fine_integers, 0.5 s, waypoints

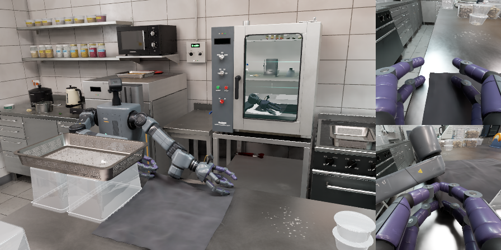R 559 589 58, 8 96 -28, 100 -9 -1, 0, tips 22 -3 176, 22 9 177, -22 13 176, -22 -5 176. L 524 983 33, -5 91 -40, 100 5 0, 56, tips 22 37 176, 22 -38 176, -22 -38 176, -22 38 176. Camera 1787 1348 705, -88 -40 -27, -41 91 -3
55904,58923,5760,-14881,-13608,-11107,0,2211,-328,17612,2211,880,17707,-2211,1258,17647,-2211,-532,17631,52371,98327,3273,-14583,-15413,-9582,5610,2211,3720,17599,2211,-3810,17558,-2211,-3827,17578,-2211,3811,17591

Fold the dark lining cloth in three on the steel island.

55925,58948,5735,-14889,-13606,-11100,0,2211,2623,15719,2211,-3390,14851,-2211,-3063,14912,-2211,3523,14789,52387,98371,3101,-14598,-15436,-9568,3967,2211,2789,17567,2211,-3026,17558,-2211,-2964,17582,-2211,2928,17580
